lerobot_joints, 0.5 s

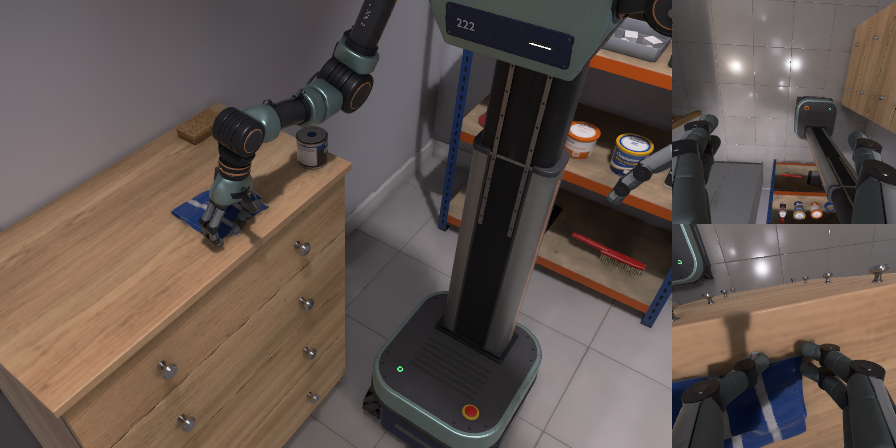R joints 9 15 95 8 -94 7, 509 -349 23, 19 -13 -97, 97 -10 20, 31, tips 0 -24 145, 12 24 147, -12 24 147. L joints -7 141 118 -45 61 -70, 411 363 376, 0 0 -100, 0 -100 0, 126, tips 0 75 145, 12 -74 147, -12 -74 147. Torso joints 901. Camera 1059 356 854, -58 -45 -68, -60 80 -1
{"right_j1.pos": 9.5, "right_j2.pos": 14.9, "right_j3.pos": 95.4, "right_j4.pos": 7.7, "right_j5.pos": -93.7, "right_j6.pos": 6.6, "right_grip.pos": 25, "right_thumb_x.pos": 0.0, "right_thumb_y.pos": -24.0, "right_thumb_z.pos": 145.4, "right_index_x.pos": 11.5, "right_index_y.pos": 24.3, "right_index_z.pos": 146.5, "right_middle_x.pos": -11.5, "right_middle_y.pos": 24.0, "right_middle_z.pos": 146.8, "left_j1.pos": -7.3, "left_j2.pos": 141.2, "left_j3.pos": 118.3, "left_j4.pos": -45.1, "left_j5.pos": 61.5, "left_j6.pos": -70.2, "left_grip.pos": 100, "left_thumb_x.pos": 0.0, "left_thumb_y.pos": 75.2, "left_thumb_z.pos": 145.4, "left_index_x.pos": 11.5, "left_index_y.pos": -74.1, "left_index_z.pos": 146.5, "left_middle_x.pos": -11.5, "left_middle_y.pos": -74.1, "left_middle_z.pos": 146.5, "t1.pos": 900.6}

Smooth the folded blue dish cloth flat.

{"right_j1.pos": 14.9, "right_j2.pos": 16.1, "right_j3.pos": 87.8, "right_j4.pos": 12.7, "right_j5.pos": -99.1, "right_j6.pos": 8.8, "right_grip.pos": 29, "right_thumb_x.pos": 0.0, "right_thumb_y.pos": -30.2, "right_thumb_z.pos": 146.4, "right_index_x.pos": 11.5, "right_index_y.pos": 24.6, "right_index_z.pos": 146.6, "right_middle_x.pos": -11.5, "right_middle_y.pos": 24.8, "right_middle_z.pos": 146.3, "left_j1.pos": -7.1, "left_j2.pos": 141.2, "left_j3.pos": 118.4, "left_j4.pos": -45.0, "left_j5.pos": 61.5, "left_j6.pos": -70.2, "left_grip.pos": 100, "left_thumb_x.pos": 0.0, "left_thumb_y.pos": 75.2, "left_thumb_z.pos": 145.4, "left_index_x.pos": 11.5, "left_index_y.pos": -74.1, "left_index_z.pos": 146.5, "left_middle_x.pos": -11.5, "left_middle_y.pos": -74.1, "left_middle_z.pos": 146.5, "t1.pos": 900.4}
